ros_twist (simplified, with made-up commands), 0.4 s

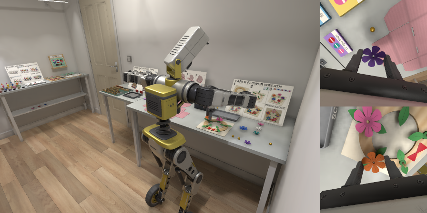R 368 -50 50, 0 0 -100, -62 -78 0, 52. L 305 610 82, 0 0 -100, -53 -85 0, 52. Base. Camera -666 -711 672, 58 70 -40, 76 -65 -4

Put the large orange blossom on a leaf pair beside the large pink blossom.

right_twist: {linear: {x: 0.001, y: 0.000, z: -0.022}, angular: {x: 0.00, y: 0.00, z: 0.00}}
right_gripper: {position: 0.042}
left_twist: {linear: {x: 0.000, y: 0.000, z: 0.000}, angular: {x: 0.00, y: 0.00, z: 0.00}}
left_gripper: {position: 0.042}
cmd_vel: {linear: {x: 0.000, y: 0.000}, angular: {z: 0.000}}
